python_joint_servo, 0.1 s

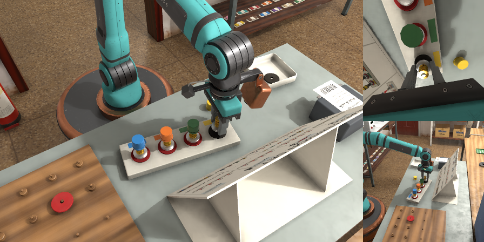R joints 20 5 101 0 74 -74, 664 -221 53, 0 0 -100, -81 59 0, 34. Camera 866 -693 664, -36 54 -76, 83 55 -1
arm.servo_j([0.350, 0.093, 1.758, -0.003, 1.287, -1.287])
arm.gripper.move(0.034)

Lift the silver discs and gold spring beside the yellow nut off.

arm.servo_j([0.351, 0.082, 1.708, -0.002, 1.346, -1.288])
arm.gripper.move(0.024)
